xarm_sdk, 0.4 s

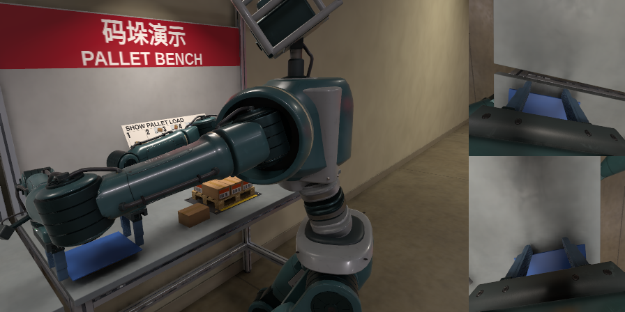R 435 156 26, 0 0 -100, -91 41 0, 60. L 510 328 25, 0 0 -100, 91 -41 0, 60. Base. Camera -110 750 444, 36 -90 -26, -93 -36 -4
right.set_servo_cartesian([435.2, 156.2, 26.0, -179.9, -0.3, -114.1])
right.set_gripper_position(465)
left.set_servo_cartesian([509.8, 327.5, 25.3, 179.7, -0.1, 66.1])
left.set_gripper_position(465)
base.move(0.0, 0.0, 0.0)

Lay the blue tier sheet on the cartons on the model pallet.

right.set_servo_cartesian([437.3, 161.8, 26.0, -179.9, -0.1, -114.1])
left.set_servo_cartesian([507.4, 321.5, 25.9, 179.9, 0.1, 66.0])
